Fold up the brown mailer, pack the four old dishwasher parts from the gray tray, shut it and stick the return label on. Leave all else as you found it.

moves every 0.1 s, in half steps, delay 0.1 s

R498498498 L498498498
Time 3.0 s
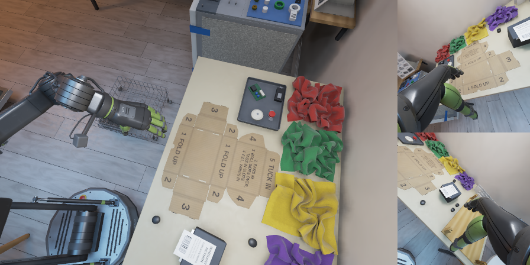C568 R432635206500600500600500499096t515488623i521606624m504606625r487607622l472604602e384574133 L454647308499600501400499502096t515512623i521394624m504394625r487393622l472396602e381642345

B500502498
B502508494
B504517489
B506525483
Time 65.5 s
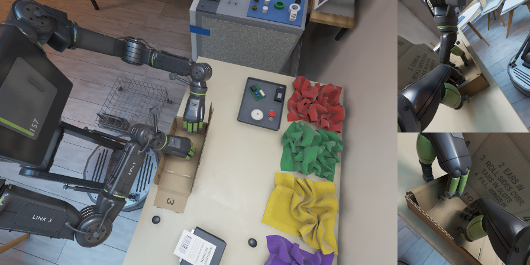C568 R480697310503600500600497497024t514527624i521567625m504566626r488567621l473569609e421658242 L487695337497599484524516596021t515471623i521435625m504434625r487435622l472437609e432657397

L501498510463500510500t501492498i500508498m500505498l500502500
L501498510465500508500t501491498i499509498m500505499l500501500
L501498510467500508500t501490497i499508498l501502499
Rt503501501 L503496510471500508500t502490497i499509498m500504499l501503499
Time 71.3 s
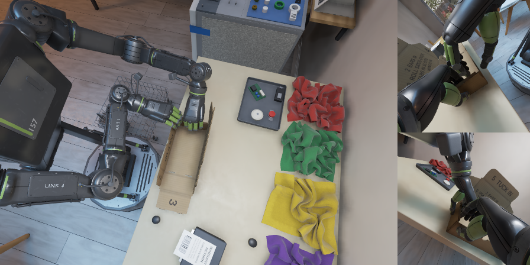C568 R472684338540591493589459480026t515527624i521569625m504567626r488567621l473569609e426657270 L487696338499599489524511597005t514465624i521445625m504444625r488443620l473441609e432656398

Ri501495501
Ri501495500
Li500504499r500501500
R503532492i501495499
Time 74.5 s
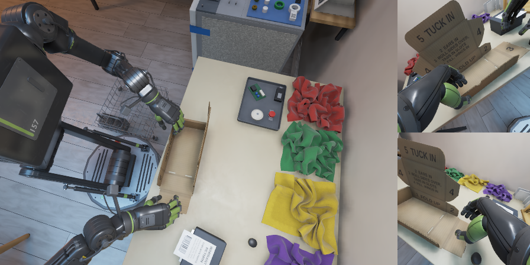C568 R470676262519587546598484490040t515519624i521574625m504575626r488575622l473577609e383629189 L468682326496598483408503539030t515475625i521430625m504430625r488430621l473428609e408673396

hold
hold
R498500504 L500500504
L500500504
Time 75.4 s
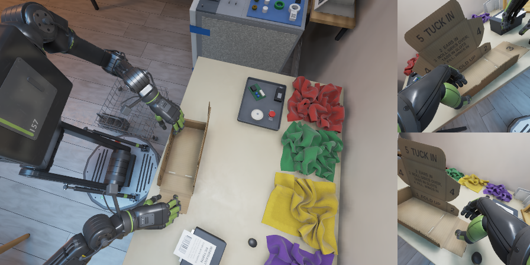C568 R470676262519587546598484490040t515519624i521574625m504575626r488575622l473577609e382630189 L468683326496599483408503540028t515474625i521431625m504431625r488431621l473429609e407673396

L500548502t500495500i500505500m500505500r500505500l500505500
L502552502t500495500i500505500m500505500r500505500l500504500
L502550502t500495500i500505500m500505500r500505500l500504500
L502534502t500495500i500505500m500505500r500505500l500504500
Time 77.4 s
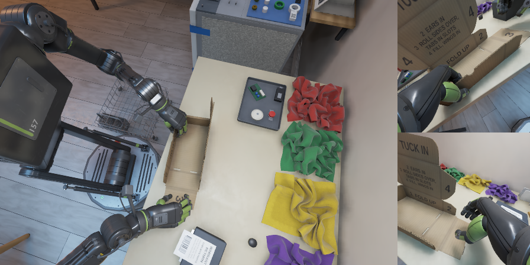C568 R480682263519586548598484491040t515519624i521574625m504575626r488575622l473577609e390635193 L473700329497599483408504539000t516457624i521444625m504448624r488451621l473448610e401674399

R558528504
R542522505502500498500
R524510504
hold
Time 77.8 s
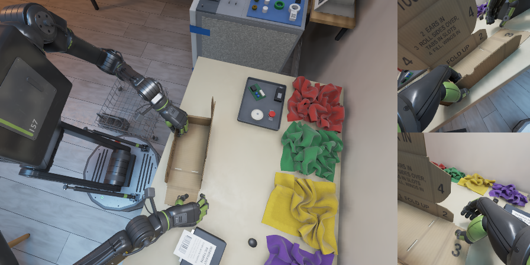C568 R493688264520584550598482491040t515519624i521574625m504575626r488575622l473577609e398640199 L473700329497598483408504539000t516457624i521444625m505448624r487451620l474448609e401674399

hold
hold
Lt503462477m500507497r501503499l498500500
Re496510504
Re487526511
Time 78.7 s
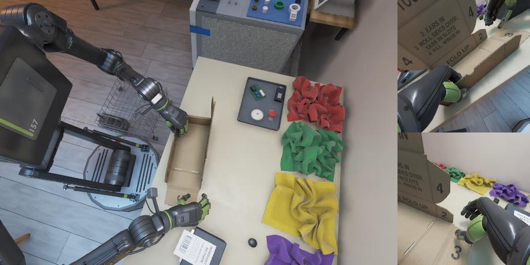C568 R494689264520584550598482491040t515519624i521574625m504575626r488575622l473577609e395647203 L473700329497599483408504539000t516457624i521444625m505448624r488451621l473448609e401674399

Re482546535
R500500504e483546539
Re485548543
Re487542541
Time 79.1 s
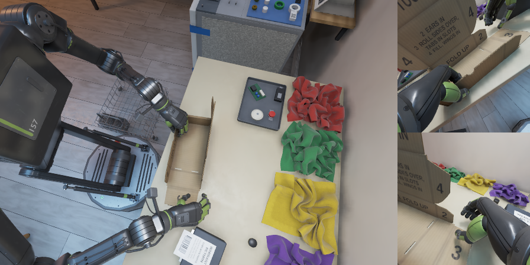C568 R494689264520584550598482491040t515519624i521574625m504575626r488575622l473577609e391657210 L473700329497598483408504539000t516457624i521444625m505448624r488451621l473448609e401674399

R500500502 Lt502462478m500506498
Re499508510
hold
hold
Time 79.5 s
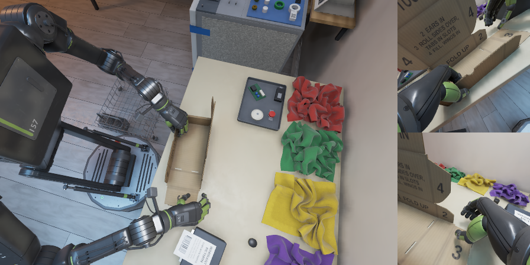C568 R494689264520584550598482491040t515519624i521574625m504575626r488575622l473577609e389663215 L473700329497598483408504540000t516457624i521444625m504448624r488451621l473448609e402674399

R509502509502494504500
R519506517506490506500
R518514531509490511500
R507518545509490513500
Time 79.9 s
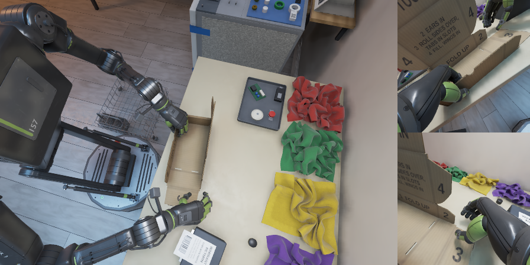C568 R496690266517584552599484494040t515519624i521574625m504575626r488575622l473577609e393662216 L473700329497598483408504539000t516457624i521444625m504448624r488451621l473448609e402674399

R479510541505494508500
R452498531496498504500
R444492532482498505500
R451486539470498506500
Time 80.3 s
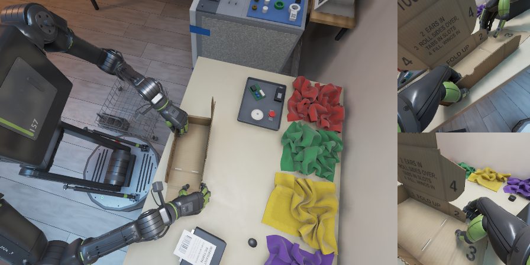C568 R491692274509583555600491499041t515519624i521575625m504575626r488575622l473577609e393663218 L473700329497598483408504539000t516457624i521444625m504448624r488451621l473449609e402674399

R465486548464500506500
R478486553460500505500i500498500
R490490555466502498500i500497500
R498494556475504486500 Lt501462477m500505498
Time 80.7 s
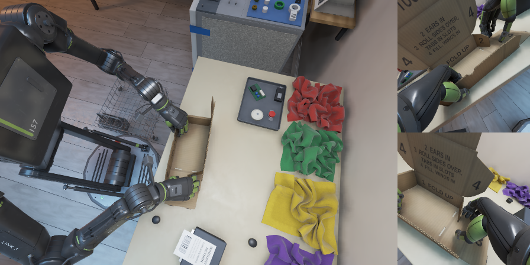C568 R483690282505595532600495500041t515519624i521576626m504575626r488575622l473577609e396665222 L473700329497598483408504539000t516457624i521444625m504448624r488451621l473449609e402674399

R507500551485504477500
R515506545496504474500
R522508536500506472500
R526510530500506470500
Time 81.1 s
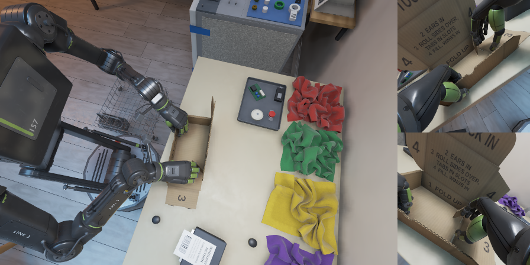C568 R486690293522595521597478497040t515519624i521573626m504575626r488575622l473577609e396671234 L474700329497598483408504539000t515457624i521444625m504448624r488451621l473449609e402674399

R529510522500506470500i501501500
R523502516500504472500i500501500 Lt502463478i499525487m501505499
R496462506499502484500i500501500
R466424492500502494500
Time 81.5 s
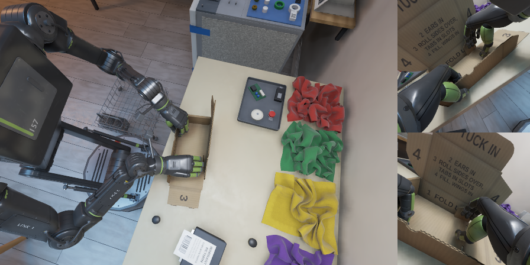C568 R491691297541589519591460493039t515519624i521573626m504573625r488575622l473577609e393674239 L474700329497598482408504539000t516457624i520444626m504448624r488451621l473449609e402674399

R440424468508502497500e467492454
R421450447514500495500
R408474434518500493500
R408494432520502493500
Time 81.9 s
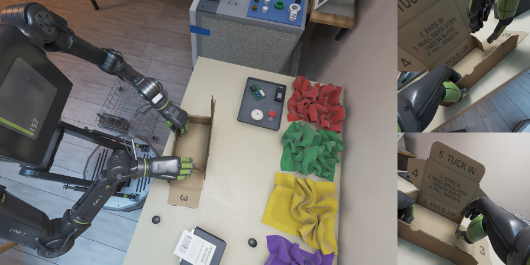C568 R480678291545586524589456490040t515519624i521574626m504574625r488575622l473577609e385673230 L474700329497598482408504539000t516457624i520444625m505448624r488451621l473449609e402674399

R439536450516502495500
R482572471510500499500
R533558484
R567524492500500500500e550504503
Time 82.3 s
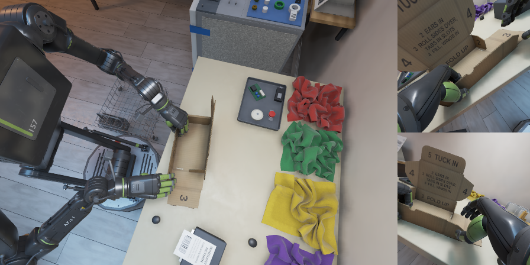C568 R468684280549581533587454484040t515519624i521574626m504574625r488575622l473577609e364670220 L474700329498598483408505539000t516457624i520444625m505447624r488451621l473449609e402674399

R570504507e563506510 Lt500463478i499526487m500504499
R555502518e555508520
R544498531
R535498542t500502500
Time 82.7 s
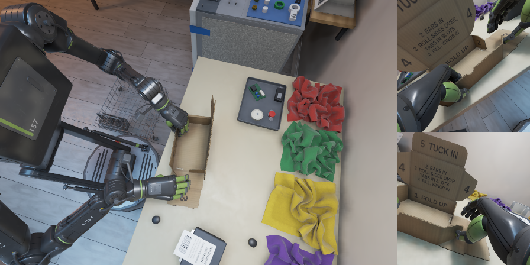C568 R481687281548581534587454484041t515518624i521574626m504574625r488575622l473577609e375671223 L474700329497598483408504539000t516457624i521444626m504448624r488451621l473449609e402674399

R523498548500498502500t501502500
R513500549499496508500
R507500547501494520500t502502500i500501500
R501500544500490530500t502502500i500501500
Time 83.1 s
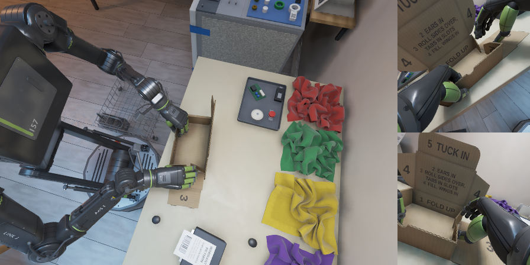C568 R486687290546582534589456485040t514519624i521574625m504574625r488575622l473577609e383674230 L474700329497598483408504539000t516457624i521444626m504448624r488451621l473449609e402674399

R493500540500488532500
R486502535500488530500
R482502527498488526500t502499500e540484499
R485496519497488522500
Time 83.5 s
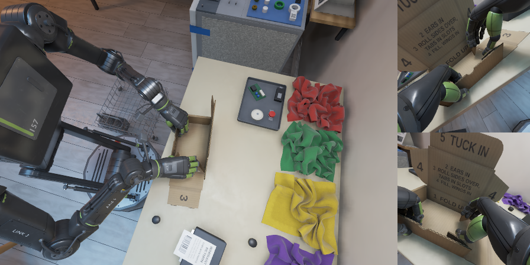C568 R484688300521590537598480494038t515522624i521574625m504574625r488575622l473577609e397670232 L474700329497598483408504539000t516457624i521444626m504448624r488451621l473449609e402674399

R504466502483484513500t501497500
R519438485470474504500
R510440463468462494500
R487464447479450491500t499499500
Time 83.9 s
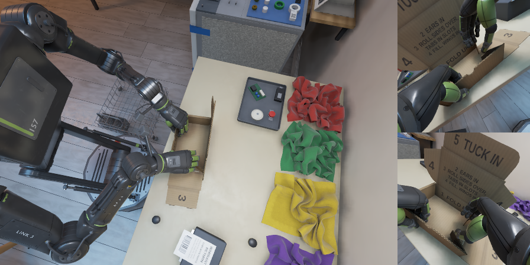C568 R484682299510596527599487508039t516520624i521574625m504574625r488575622l473577609e406664230 L474700330497598483408504539000t515457624i521444626m504448624r488451621l473449609e402674399

R472486436489442489500
R466496432495440488500t499500500
R465500430497440486500 Lt500463478m500503500r500502499
R464502432499440488500
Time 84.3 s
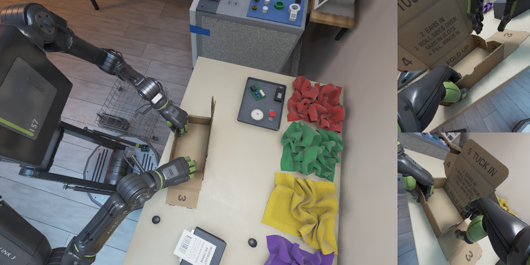C568 R479678286509598519586483549040t515519624i521575625m504574625r488575622l473577609e403653212 L474700330497598483408504539000t515457624i521444626m504448624r488451621l473449609e402674399

R466502432499440488500
R468502434499442488500
R473502446499450490500
R480500463500462494500
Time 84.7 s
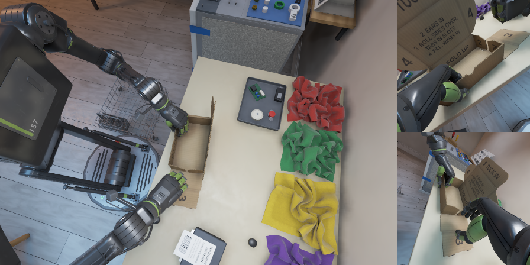C568 R471679272510597520554478581040t515519624i521575625m504574625r488575622l473577609e395642198 L474700330497598483408504539000t515457624i521444626m504448624r488451621l473449609e402674399

R489500481500480496500
R496500496
hold
R500498502
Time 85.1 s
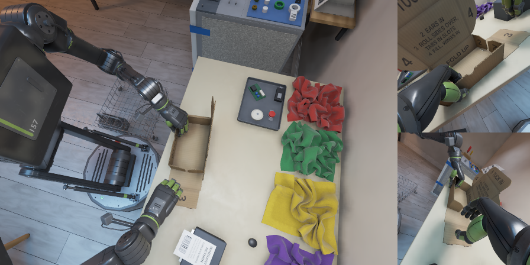C568 R469679266510597522539476589040t515519624i521575625m504574625r488575622l473577609e393640197 L474700329497598483408504539000t515457624i521444626m504448624r488451621l473449609e402674399

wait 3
R502498502
Li498526486m500502500r501503499l501501500
hold
hold
R504504500506494498500t500488500i500512500m500512500r500512500l500512500 L500486502501502510500l499499500
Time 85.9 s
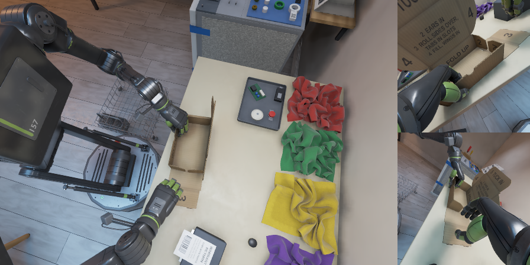C568 R469679266510597522539476589040t515519624i521575625m504574625r488575622l473577609e393640197 L474700329497598483408504539000t515457624i521444625m504448624r488451621l474449609e402674399

R510510497514488495500l500511500 L504462502503502516500
R514516495522482493500 L510448501503500518500
R516522493527478492500l500502499 L508452499503500518500
R518528493529476492500 L508458499503500516500
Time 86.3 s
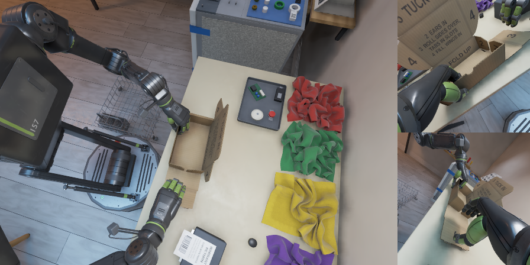C568 R472681266510593535528464589063t515508624i521586625m504586625r488587622l473588609e393644199 L475692330486598485408493539000t515457624i521444626m504447625r488450622l473448609e409672398

R518532495527480492500l500501500 L510466499501500514500t499467482i498524488l501501500
R516540497520488493500 L506480500t497474487i499521490m500501500
R514544499512496495500 L500490502500502502500t497475487i498520490
R511528517506500498500
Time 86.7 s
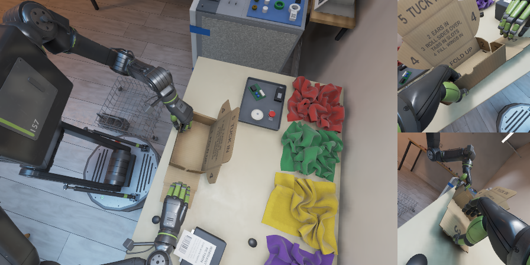C568 R476689265509585552516447583064t516507624i521586625m504586625r488587622l472589609e398652207 L476687329478596486409485539000t514457624i520444625m504446626r488450622l474449609e417669395

R510508537 L498498502l499500500
R510488537 L496506502498500498500t499469485
R508472529t499505501 L492514499496500496500t500464481i494519490m500501500l498499500
R508452525504502498500t499508501e508488495 L486524499497500490500t502461478i494521489m500502499r500503498
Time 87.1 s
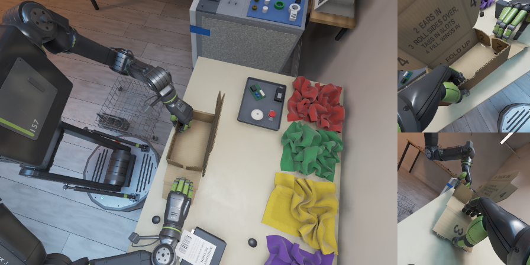C568 R478690270509584553516446583071t515500624i521586625m504586625r488587622l473589609e400654211 L476688330479597486409486539000t514460625i525447624m504448625r488452621l474449609e416669395

R510436529506504496500t500507501i500499500m500499500r500496500l500498500 L484534499495502484500t502459476i495522488m500503498r500504498
R511430539508504497500t501516501i500495500m500497500r500494500l500494500 L484542499495502482500t503460477
R513434547506504498500t501520499i500489500m500495499r500501500l500501500 L488542501497500484500i498524488
R516440559506506498500t501520498m500495499 L492538501499500486500t503468484i499521490m500502500
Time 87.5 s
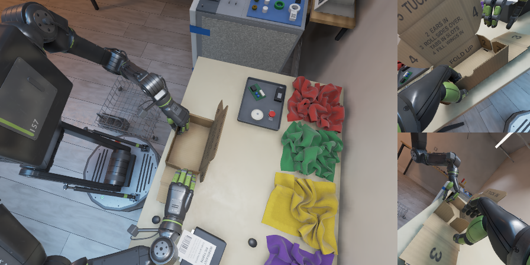C568 R481677277512582556517442580057t515511625i521583625m504584625r488583622l473585610e402652210 L474696330490598484408497539000t513458624i521446625m504447625r487450621l472448609e407672398

R516450567508506499500t500492500i500506500m500503500 L496530502499500490500t502472487i499518491m500501500r502505498
R513464571508504499500 L498518502
R511476571508504497500e523508524 L498512504500500500500t503468484i500519491
R512488567506506496500 Lt504464481i499521490m501502500
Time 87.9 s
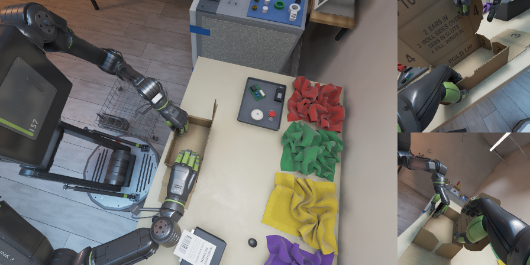C568 R484668291515578560519438576060t515510625i521585626m504585625r488587622l473589609e407653214 L474699329497599483408504540000t513459624i520446625m504447625r488450621l473448609e402674399

R507496551506504498500 Lt505461477i500523488m501503499
R497504490502500500500
R487512425496496502500 L498512502l499501500
R483512391492492501500 Lt505461478
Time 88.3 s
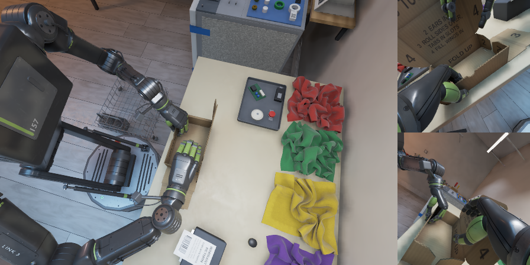C568 R485668295516577562520436574064t515507625i521587626m504586625r488587622l473589609e408654217 L474700330497599483408504540000t513459624i521446625m505447625r488450621l473448609e402674399

R481512389492490501500
R481514391490490501500e479472461
R481520395490492503500e484470465
R482532403490492503500
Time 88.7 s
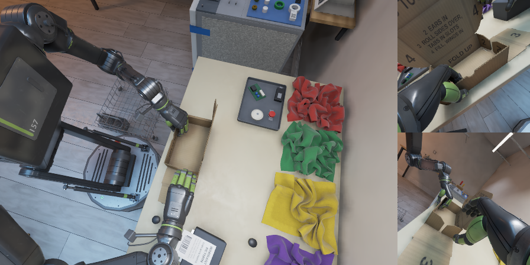C568 R481671270511581557515442580064t515507625i521587626m504586625r488587622l473589609e403650209 L474700330497599483408504540000t513459624i521446625m505447625r488450621l473449609e402674400

R485544417490492501500
R493554453492494501500
R499554488494498502500 Lt506461478m500502500l498500500
R500536506
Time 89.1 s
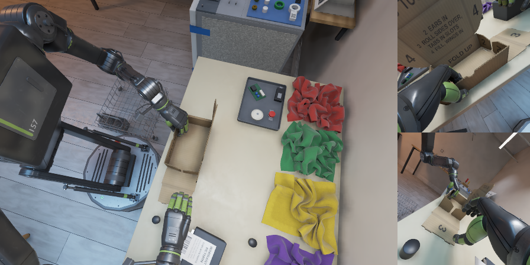C568 R478682256508584553512447584064t515507625i521587626m504586625r488587622l473589609e402648206 L474700330497599484408504540000t513459624i521446625m505447625r488450621l473449609e402674400

hold
hold
hold
R492500505498504500500 L500486502501500510500
R481502513498508500500 L502464502503500516500t507461477
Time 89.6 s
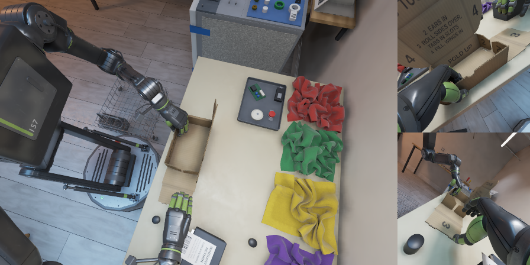C568 R478685256508585552513447584064t515507625i521587626m504586625r488587622l473589609e402649208 L474700330497599484408504540000t513459624i521446625m505447625r488450621l472449609e402674400

R469504518498514500500 L508450499503498518500
R461504521498516500500 L508450499505500518500t506468483i499520490m500501499
R463510522500514500500e451502481 L510454499505500518500t505472487i499518492m499500500r500504498
R471520520504512500500e464506492 L514460499505500516500t505471486i499519491m500501500
